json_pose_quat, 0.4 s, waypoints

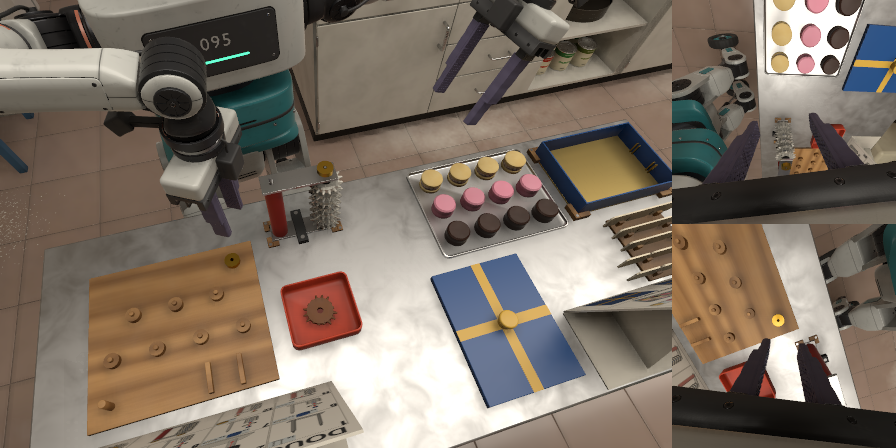R 373 -71 1036, 0 1 -100, -81 59 1, 40. L 355 331 1114, 4 -42 -91, 100 9 0, 72. Base. Camera 741 -61 1573, -46 22 -86, 40 92 2
{"right": {"position": [0.373, -0.071, 1.036], "rotation": [0.000, -0.452, 0.892, 0.003], "gripper": 0.040}, "left": {"position": [0.355, 0.331, 1.114], "rotation": [0.159, 0.659, 0.721, -0.145], "gripper": 0.072}, "base": [0.000, 0.000, 0.000]}

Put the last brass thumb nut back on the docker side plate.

{"right": {"position": [0.375, -0.087, 0.972], "rotation": [-0.002, -0.773, 0.635, 0.003]}}
